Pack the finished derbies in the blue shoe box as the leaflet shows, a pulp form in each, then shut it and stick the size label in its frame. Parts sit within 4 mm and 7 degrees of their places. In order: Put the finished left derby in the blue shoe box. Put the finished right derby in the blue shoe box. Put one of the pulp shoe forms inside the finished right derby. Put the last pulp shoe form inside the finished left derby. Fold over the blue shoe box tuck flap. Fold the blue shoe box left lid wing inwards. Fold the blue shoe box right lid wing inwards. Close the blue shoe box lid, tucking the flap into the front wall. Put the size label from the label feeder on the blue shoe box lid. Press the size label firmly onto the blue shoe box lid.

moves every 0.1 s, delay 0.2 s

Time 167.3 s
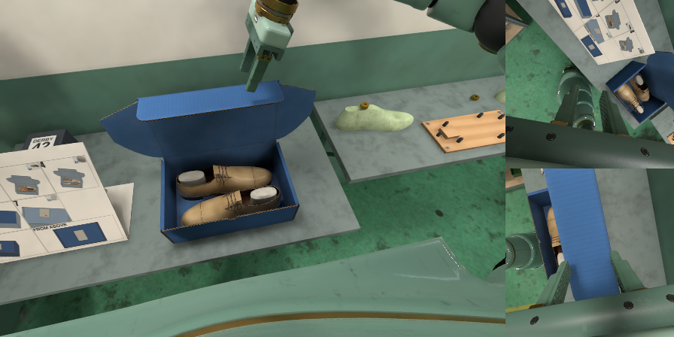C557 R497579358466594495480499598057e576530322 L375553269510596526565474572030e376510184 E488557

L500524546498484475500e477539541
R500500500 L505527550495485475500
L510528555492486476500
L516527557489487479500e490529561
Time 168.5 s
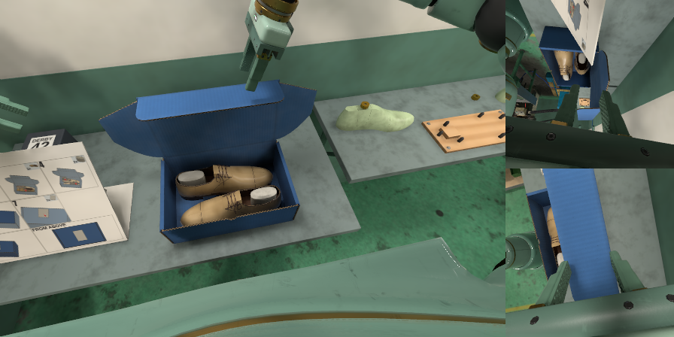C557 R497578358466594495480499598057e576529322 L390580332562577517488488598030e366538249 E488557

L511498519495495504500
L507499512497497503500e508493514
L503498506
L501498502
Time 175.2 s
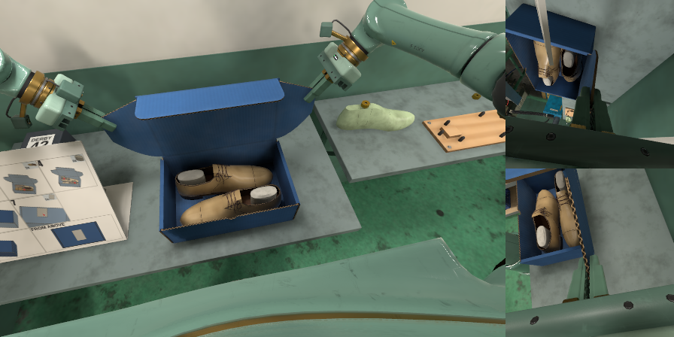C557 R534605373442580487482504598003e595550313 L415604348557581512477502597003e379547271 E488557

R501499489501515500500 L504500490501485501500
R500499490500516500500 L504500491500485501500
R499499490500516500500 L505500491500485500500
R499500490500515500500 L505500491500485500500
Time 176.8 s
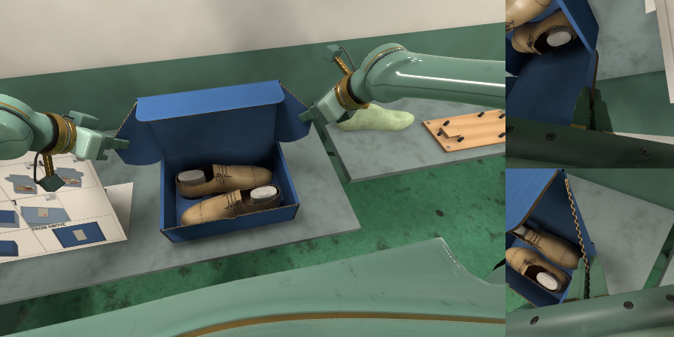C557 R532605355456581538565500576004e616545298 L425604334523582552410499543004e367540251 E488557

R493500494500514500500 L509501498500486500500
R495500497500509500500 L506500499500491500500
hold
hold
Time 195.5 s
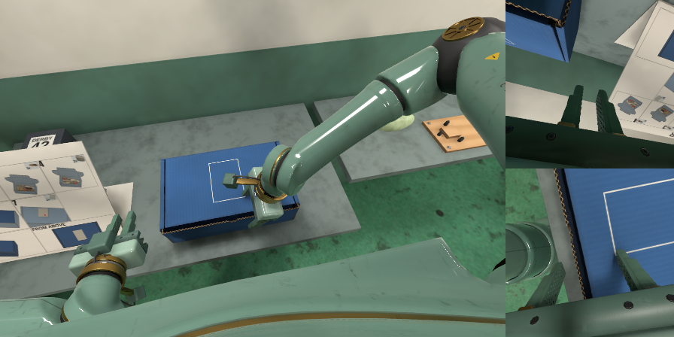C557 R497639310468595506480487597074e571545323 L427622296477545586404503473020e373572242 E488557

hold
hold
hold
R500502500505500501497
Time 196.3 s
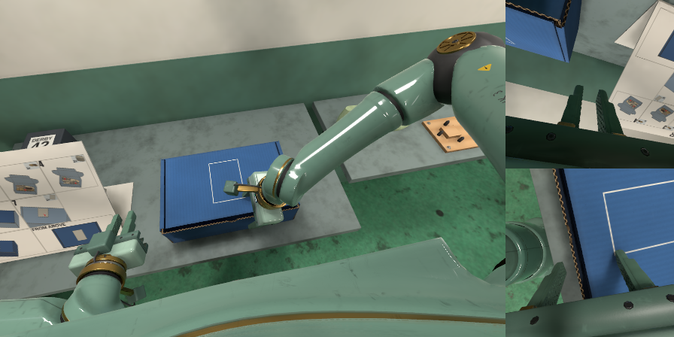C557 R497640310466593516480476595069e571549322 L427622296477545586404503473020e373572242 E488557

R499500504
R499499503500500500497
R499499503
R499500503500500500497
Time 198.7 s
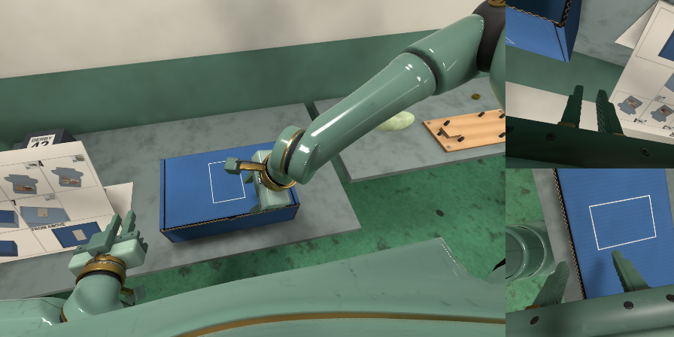C557 R498623312466593513480479596059e576536322 L427622296477545586404503473020e373572242 E488557

hold
hold
L498494504
L496488510
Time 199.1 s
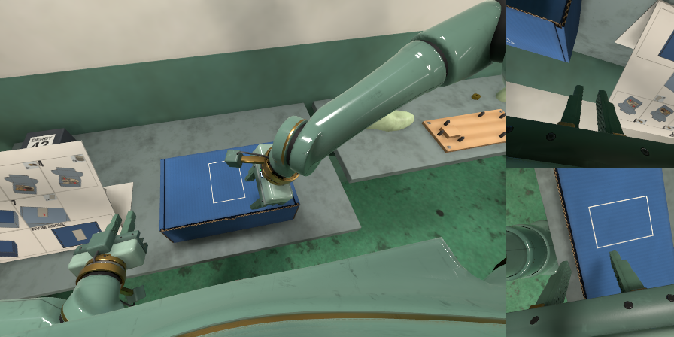C557 R499621312466593512480481596057e577533322 L427622296477545586404503473020e373572242 E488557

L493482515
L492478519
L493477519
L493480517e495484505
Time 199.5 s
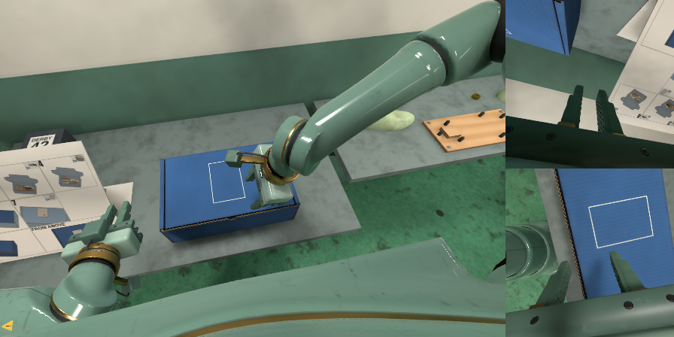C557 R499621312466593512480481596057e577533322 L426617300477545586404503473020e371569242 E488557

L495484512
L496489508
L498494504
hold
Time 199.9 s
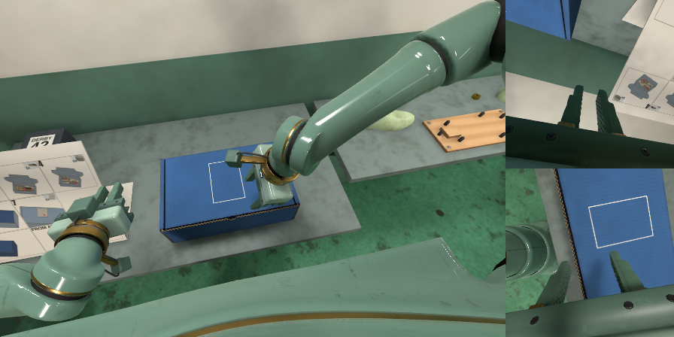C557 R499621312466593512480481596057e577533322 L423609307477545586404503473020e369562244 E488557

hold
hold
R500500500499501500500
R497499503498504502500e500497500
R492497507495510507500e503499499
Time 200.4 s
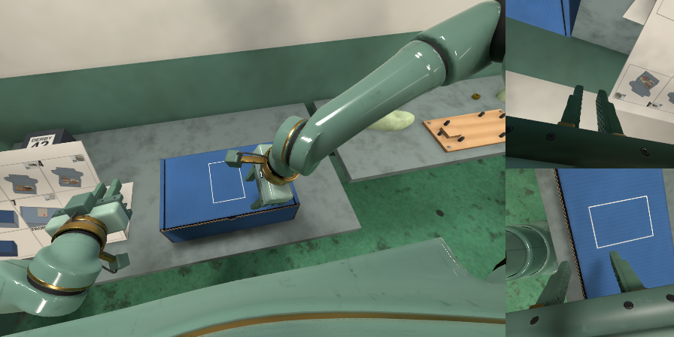C557 R499621312466593512480481596057e577532322 L422608308477545586404503473020e369561244 E488557

R487495513491517512500e509502498 L500500500
R484493520487524517500e514506496
R482487527484529521500e518506495
R482483534481532525500e521508493 Le501500501
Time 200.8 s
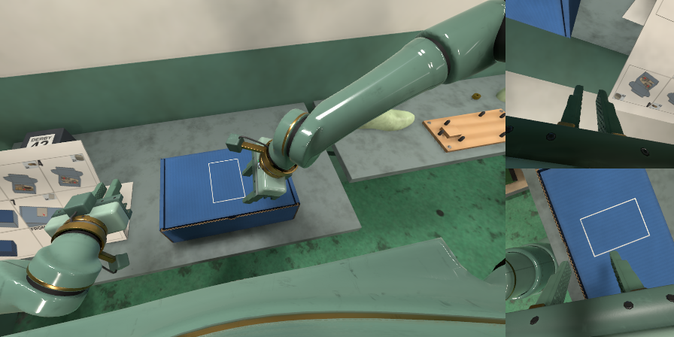C557 R495619316457590510500489599057e579532322 L422607308477545586404503473020e369561244 E488557

R485478540477534528500e524510491
R491471546474534531500e526509489
R499469550472532533500e527511488
R508465551472529534500
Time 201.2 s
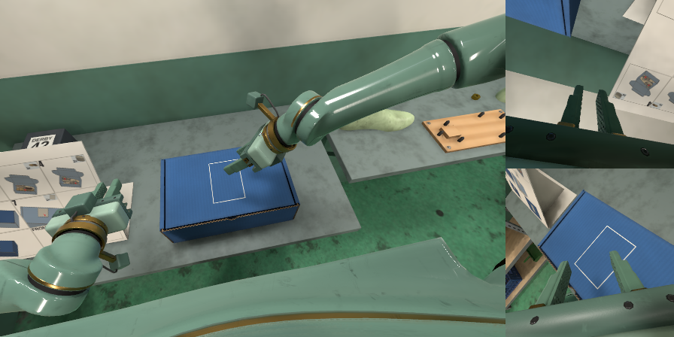C557 R488613330432572512543527586057e586536319 L422608308477545586404503473020e369562244 E488557

R518463550472526534500e527510485
R526463545473521532500e525510485
R532465539474516530500e523509485
R535469532477512527500e520509486
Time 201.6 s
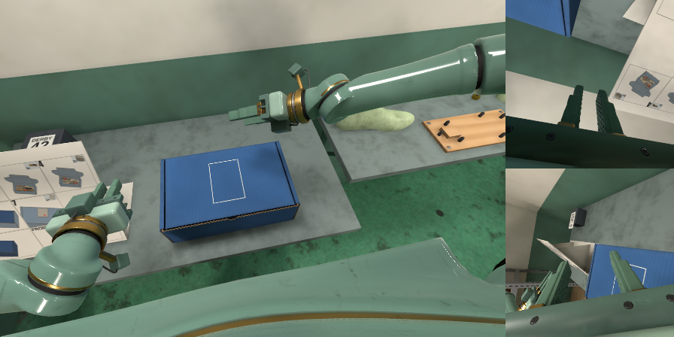C557 R491601348412544520548572550057e597539314 L422608308477545586404503473020e369561244 E488557

R534472526480508524500e517507487
R531478519484505520500
R526483513488503515500
R518489508492502510500e507504494
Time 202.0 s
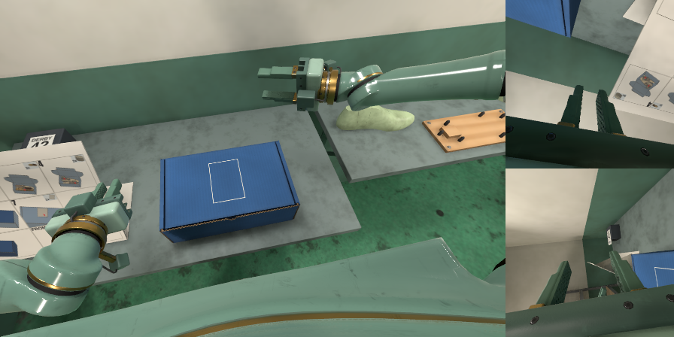C557 R505586362405513527517598510057e605541308 L422608308477545586404503473020e369561244 E488557

R509494503496501505500
hold
hold
R500500500
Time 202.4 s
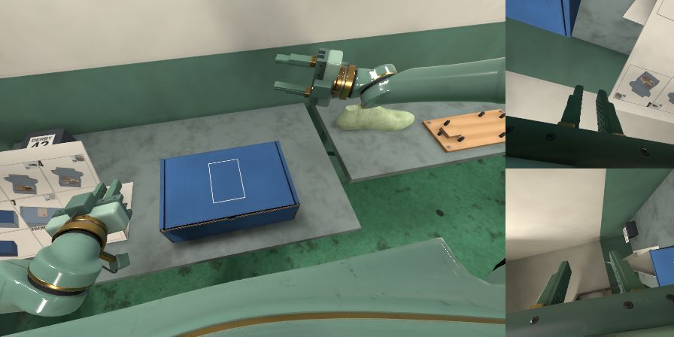C557 R511582365404504528505600499057e608542306 L422608308477545586404503473020e369561244 E488557

hold
B501502502
B505509509
B511518520
B517528531
B521536540
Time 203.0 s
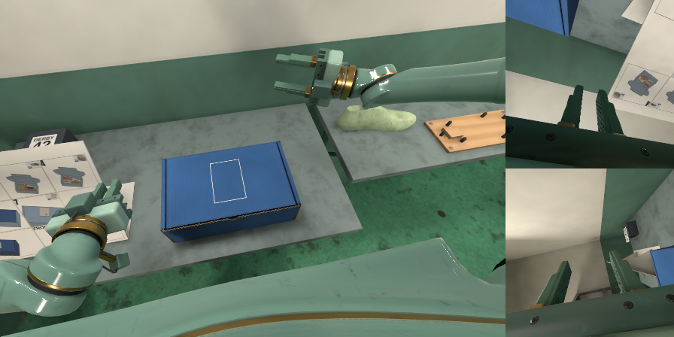C557 R511582365404504528504600500057e607542306 L422607308476544586404502473020e367561244 E488557

B523540545
B525543548
B525542547
B523539543
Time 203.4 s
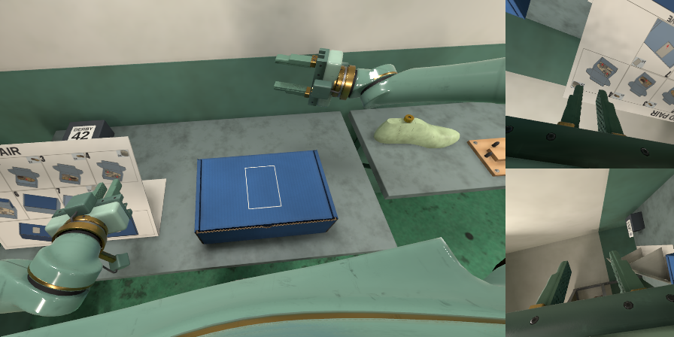C557 R511582365404505528505600500057e608542305 L422608308477545586404503472020e369561243 E488557

B519532536
B514524526
B508513515
hold
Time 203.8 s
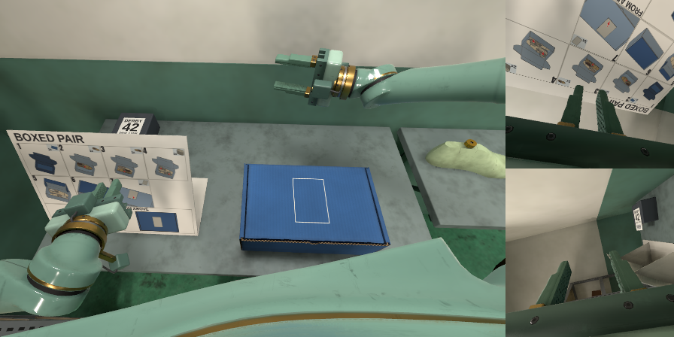C557 R511582365404505528505600500057e609542305 L423608308477545586404503473020e370561243 E488557

B500501501
B501501501
B501502502
B502503503
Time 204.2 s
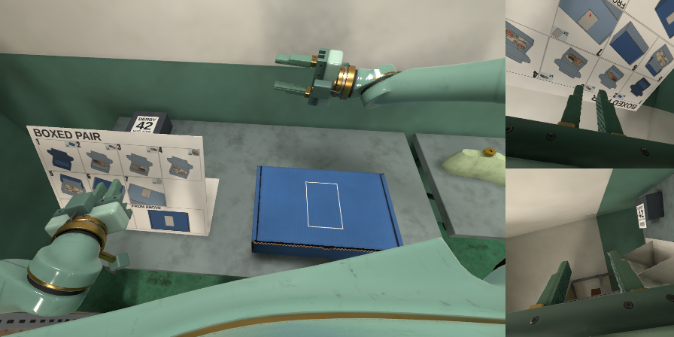C557 R511582365404504528504600500057e608542305 L422608308477545586404503473020e368561244 E488557

B502504504
B503505505
B503505506
B504506507
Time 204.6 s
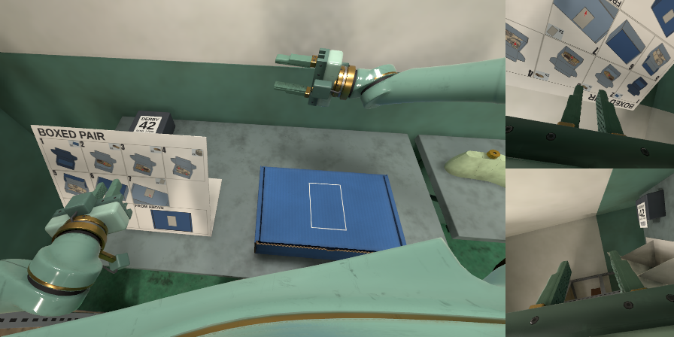C557 R511582365404505528505600500057e608542305 L422608308477545586404503473020e369561244 E488557

B504506507
B504507508
B505508509
B505508509
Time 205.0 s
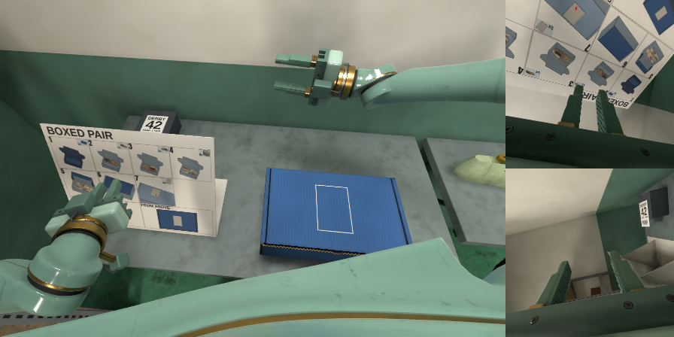C557 R511582365404504528505600500057e608542305 L422608308477545586404503473020e369561244 E488557

B505508510
B506509510
B506510510
B506509510
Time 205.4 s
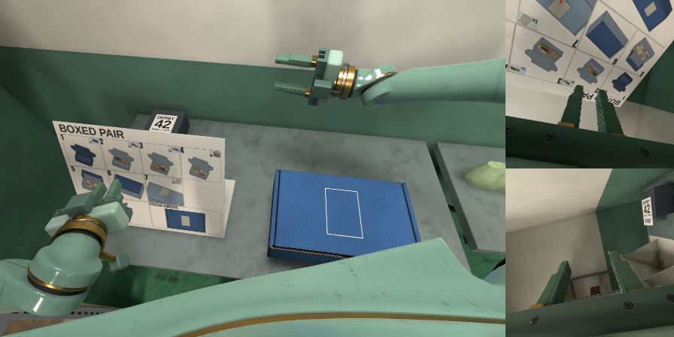C557 R511582365404504528505600500057e608542305 L422608308477545586404503473020e369561244 E488557

B506509511
B506510511
B506510511
B506509510
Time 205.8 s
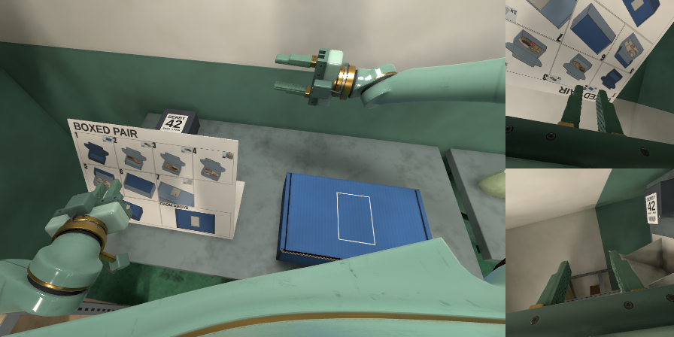C557 R511582365404504528505600500057e608542306 L422608308477545586404503473020e369561244 E488557

B505509510
B505509510
B505508510
B505508509
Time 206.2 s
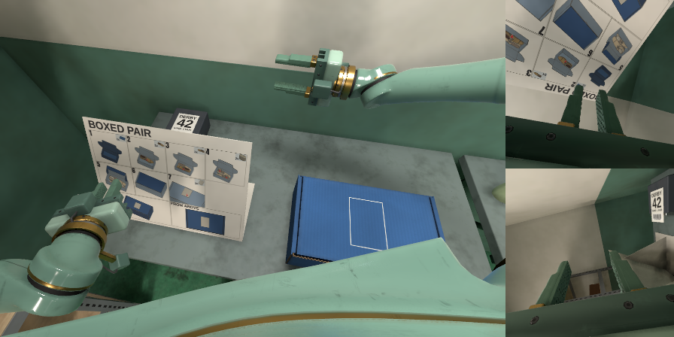C557 R511582365404504528505600500057e608542305 L422608308477545586404503473020e369561244 E488557

B505508509
B505507508
B504506507
B504506507
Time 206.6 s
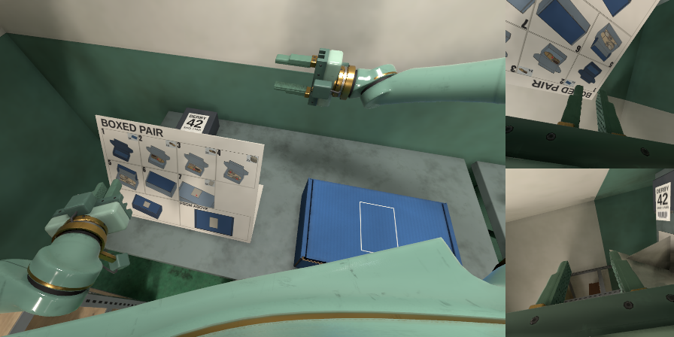C557 R511582365404504528505600500057e608542305 L422608308477545586404503473020e369561244 E488557

B503506506
B503505505
B502504504
B502503504
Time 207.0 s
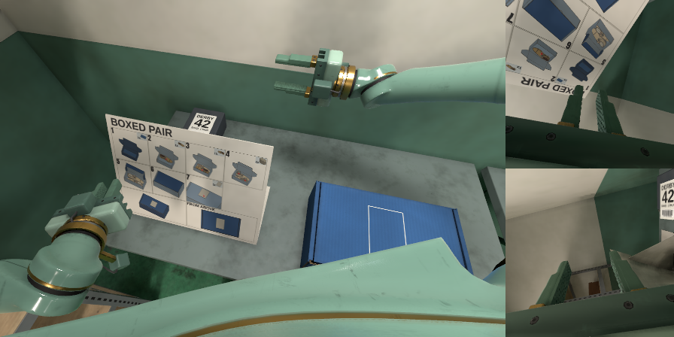C557 R511582365404504528505600500057e608542305 L422608308477545586404503473020e369561244 E488557

hold
B501501502
hold
hold
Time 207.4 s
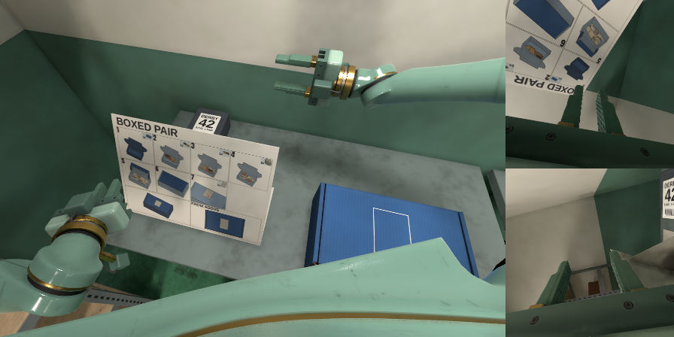C557 R511582365404504528505600500057e608542306 L422608308477545586404503473020e369561244 E488557

hold
hold
hold
hold
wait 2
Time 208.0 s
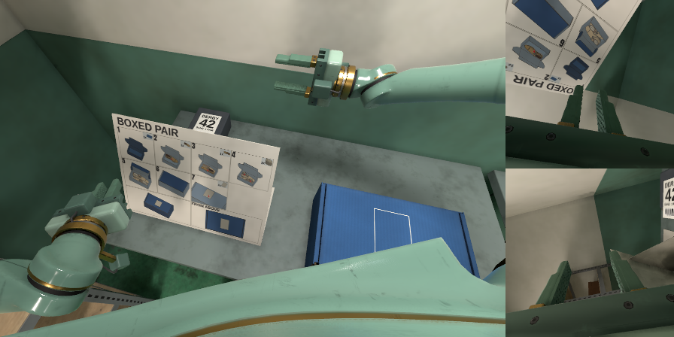C557 R511582365404504528505600500057e608542305 L422608308477545586404503473020e369561244 E488557

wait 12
R502500500 B500500502
R505500500500501500500 B499499505
R507499499500502500500 B499498508
R509499498500503500500 B499498511
R511499499500503500500 B499498513
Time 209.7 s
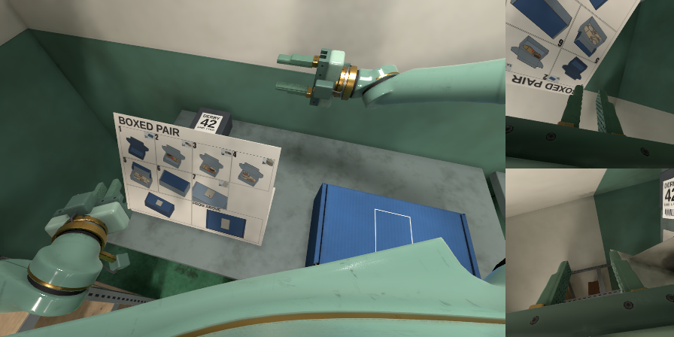C557 R513582365404505529505600500057e609542305 L422608308477545586404503473020e369561244 E488557

R512499500500503500500 B498497516
R514499499500503500500 B498497518
R516500498500504500500 B498497520
R517500498500504500500 B497496521
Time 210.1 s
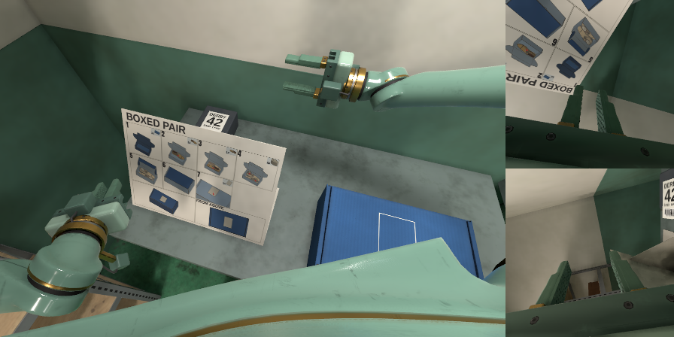C557 R517582364406505533505600499057e613542301 L422608308477545586404503473020e369561245 E488557

R517500499500504500500 B497496522
R518499497500505500500 B498496523
R518500497500505500500 B498496524
R518500497500505500500 B497496524
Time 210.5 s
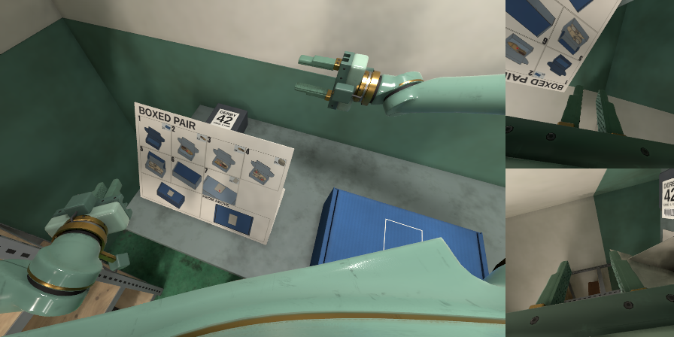C557 R524582364408505539505600499057e617542296 L422608308477545586404503473020e368561245 E488557

R518500497500504500500 B497496523
R518499496500504500500 B497496522
R517499496500504500500 B498496522
R515499497500504500500 B498496521
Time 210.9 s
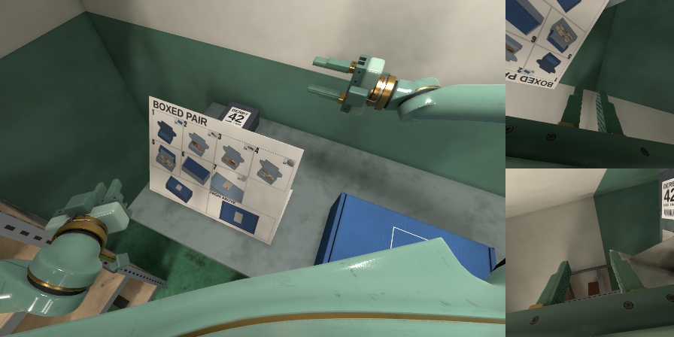C557 R531582363411505545505600499057e621542291 L422608308477545586404503473020e369561244 E488557

R514500497500504500500 B498497519
R512500496501503500500 B498497517
R511500496501503500500 B498498515
R509500498500503501500 B498498512
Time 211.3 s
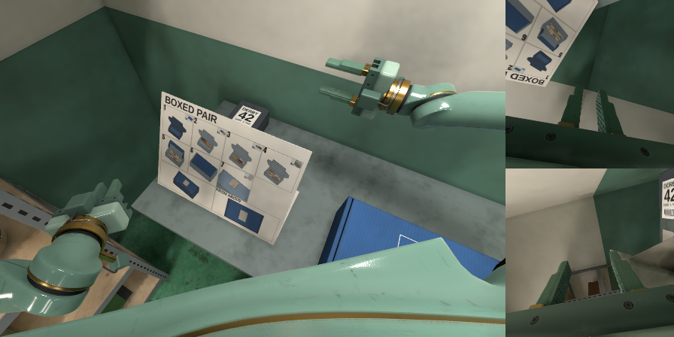C557 R538582361414505551505600498057e625542285 L422608308477545586404503473020e368561245 E488557

R507500498 B499498509
R505499499500501500500 B499499507
B500499504
R501499499
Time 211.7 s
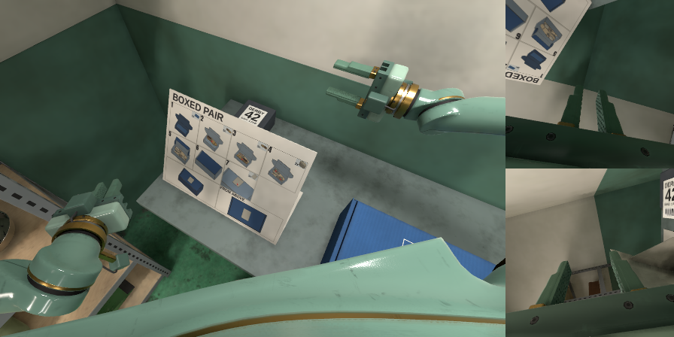C557 R542582361415504553504600498057e627542283 L422608308477545586404503473020e369561244 E488557

hold
hold
hold
hold
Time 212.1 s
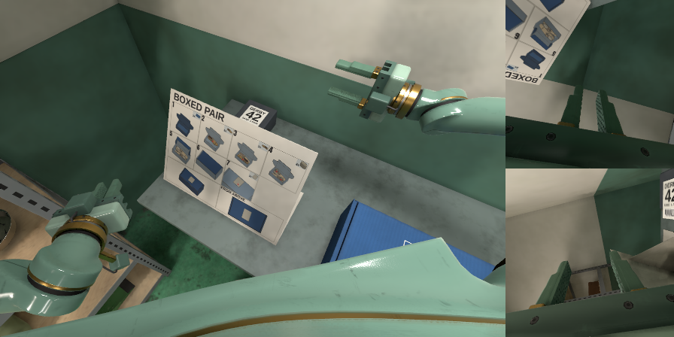C557 R542582360416504554504600499057e627542282 L422608308477545586404503473020e368561244 E488557

R500503500e500506499 L500503500e500512490
R500510500e501515497 L500510500e501528479
R500518500e502524497 L500518499e502540474
R500524500e501529498 L500524499e504544474
R500527500e500529499 L500527500e506543476
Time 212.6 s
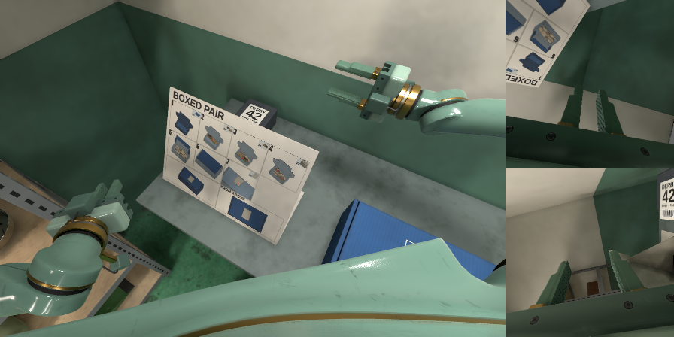C557 R542583360416505554504600498057e627542281 L422608308477545586404503472020e369564239 E488557

R500524500e501526499 L500524500e505536481
R500520500e501523499 L500520499500500500500e504531486
R500519499e501521499 L500518499e504530488
R500520499e501522499 L501520500e506534486
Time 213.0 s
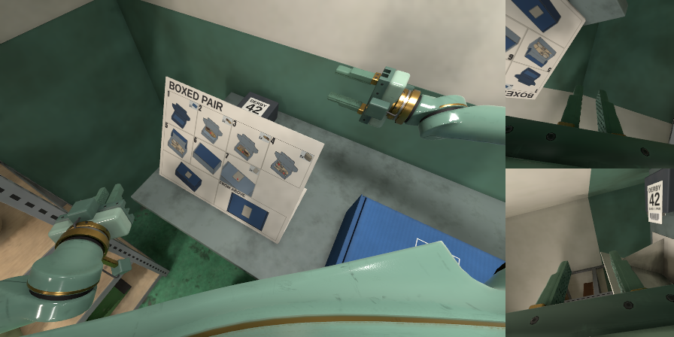C557 R543584358416504554504600498057e628545279 L423610306477545586404503472020e371573228 E488557

R500520500e501523499 L505520503501501499500e518549471
R500520500e501523499 L501522501500500500500e522550464
R500517499e502521498 L496521498e514536476
R500510499e503518497 L497515498e503523493
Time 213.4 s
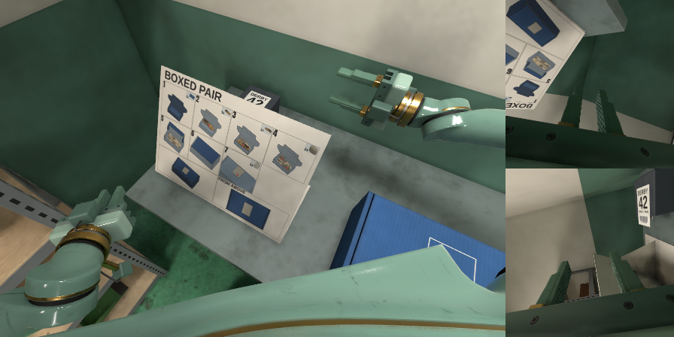C557 R543584356416505554504600499057e629545276 L424610305478545586404504473020e376580218 E488557

L499506500500500500500
hold
hold
hold
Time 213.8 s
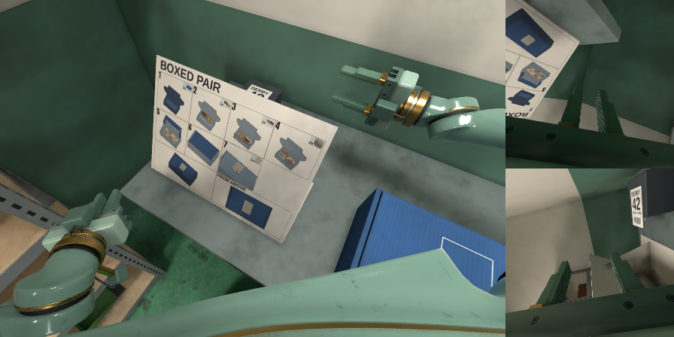C557 R544581354416505554504600499057e630546273 L423608303477546586404503473020e379585211 E488557

hold
R496508502500500500503
R491515504500500500497
R486523507500499500500
